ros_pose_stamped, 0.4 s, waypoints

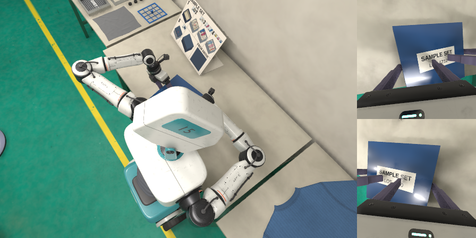R 317 209 130, 3 34 -94, 29 -90 -32, 106. L 263 390 133, 21 -30 -93, 22 -91 34, 106. Base. Camera -50 -234 1214, 23 37 -90, 86 -51 1
right_pose: {position: {x: 0.3167, y: 0.2090, z: 0.1299}, orientation: {x: -0.974, y: -0.142, z: -0.038, w: 0.170}}
right_gripper: {position: 0.1062}
left_pose: {position: {x: 0.2629, y: 0.3895, z: 0.1331}, orientation: {x: 0.974, y: 0.128, z: 0.084, w: 0.164}}
left_gripper: {position: 0.1055}
base: {forward: 0.0000, left: 0.0000, turn_left: 0.000}

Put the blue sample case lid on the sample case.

right_pose: {position: {x: 0.3101, y: 0.2209, z: 0.1276}, orientation: {x: -0.968, y: -0.145, z: -0.034, w: 0.201}}
right_gripper: {position: 0.0996}
left_pose: {position: {x: 0.2649, y: 0.3763, z: 0.1276}, orientation: {x: 0.970, y: 0.123, z: 0.085, w: 0.192}}
left_gripper: {position: 0.0996}
base: {forward: -0.0001, left: 0.0000, turn_left: 0.000}
